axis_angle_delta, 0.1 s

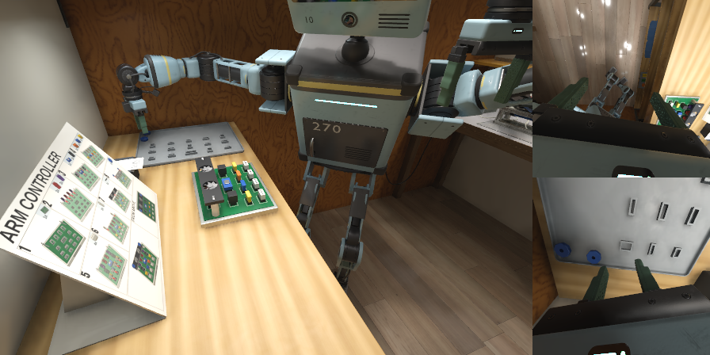R 202 -779 887, -1 0 -100, 47 88 0, 48. L 354 241 1159, 0 0 -100, 52 -86 0, 110. Base. Camera 938 73 1293, -78 -32 -54, -38 92 0

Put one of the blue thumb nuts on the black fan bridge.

right position: -2.5 -3.6 -1.2; rotation: -0.05 0.04 -1.00 8.0
left position: 0.0 0.0 0.0
